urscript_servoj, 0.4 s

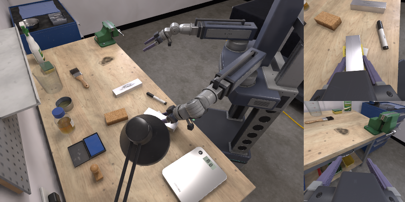R joints -8 2 27 0 -35 0, 668 -83 66, 81 11 -58, 14 -99 0, 80. L joints 56 26 29 39 -82 -79, 450 490 20, 60 -23 -77, -36 -93 0, 51. Torso joints 614. Camera 377 1038 762, 14 -66 -74, -98 -21 0
servoj([-0.1389, 0.002, 0.027, 0.0011, -0.6137, -0.0054]) # right
rq_move(0) # right
servoj([0.9688, 0.026, 0.029, 0.6824, -1.4238, -1.3873]) # left
rq_move(94) # left
set_torso([0.614])

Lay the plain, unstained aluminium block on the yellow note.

servoj([-0.1380, 0.002, 0.026, 0.0025, -0.6117, -0.0070]) # right
servoj([0.9717, 0.026, 0.029, 0.6882, -1.4248, -1.3901]) # left
rq_move(27) # left
set_torso([0.613])
